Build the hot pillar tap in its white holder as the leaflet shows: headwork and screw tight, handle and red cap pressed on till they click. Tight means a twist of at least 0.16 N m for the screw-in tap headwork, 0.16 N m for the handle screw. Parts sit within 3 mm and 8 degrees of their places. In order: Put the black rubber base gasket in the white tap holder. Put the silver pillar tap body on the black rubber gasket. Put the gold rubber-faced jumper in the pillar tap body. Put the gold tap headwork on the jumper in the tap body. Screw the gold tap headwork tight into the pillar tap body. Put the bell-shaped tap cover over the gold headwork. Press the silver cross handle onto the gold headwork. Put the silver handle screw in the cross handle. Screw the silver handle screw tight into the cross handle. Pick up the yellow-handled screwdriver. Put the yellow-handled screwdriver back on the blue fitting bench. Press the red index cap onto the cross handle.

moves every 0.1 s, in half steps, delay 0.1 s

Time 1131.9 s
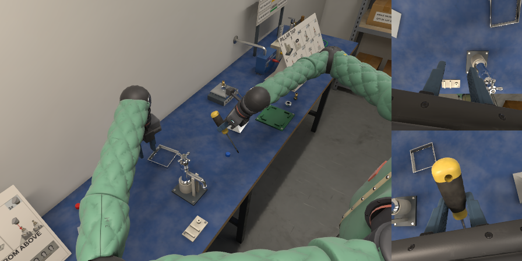C543 R518700469451582528553503584031e642667536 L451684419504600501576497565038e460631291

R503502519496528482500 L446518486500494500500
R503504514492528484500 L445516487500494500500
R503510514489528487500 L445518487500494500500
R502512513488528493500 L445520487501494502500
R502512513487528495500 L445520487501494502500
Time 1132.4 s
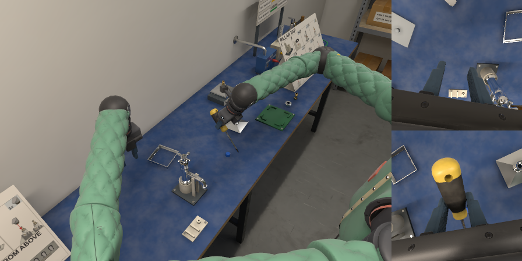C543 R518702474472590532573499568031e634667535 L435690416504600501573496569038e460633289

R501514511486530494500 L445520489501492502500
R501514511486530494500 L446520491500494500500e495510527
R500514509486530494500 L445522489498494501500
R500512509484528495500 L444520485499494503500
R500510509486528494500 L446518486501494502500
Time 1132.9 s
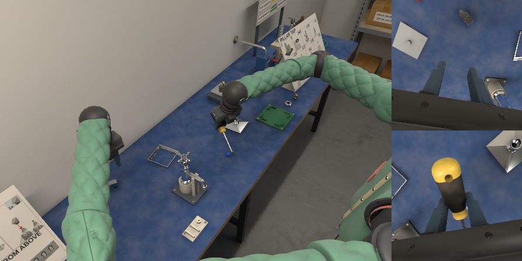C543 R517707477485595526589501546031e631671533 L420696413504600501568497573038e460636290

R501510511486530494500 L445518487500494500500
R500512509486528494500 L445518489500494500500
R500512509484530495500 L445520489501494502500
R500512509486530494500 L450524489501494502500
R498512510486530494500 L454528489e496516533
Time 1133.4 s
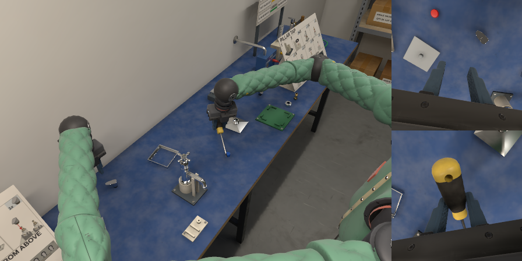C543 R517711479496599515598501521031e630675532 L404702409504600502564496576038e459640292

R498512510486528494500 L457532490
R497514508485528496500 L458530492499498503500
R494518505484530499500 L459534494
R491524504485528501500 L462536494500498500500
R489532501483528502500 L462542494500498500500
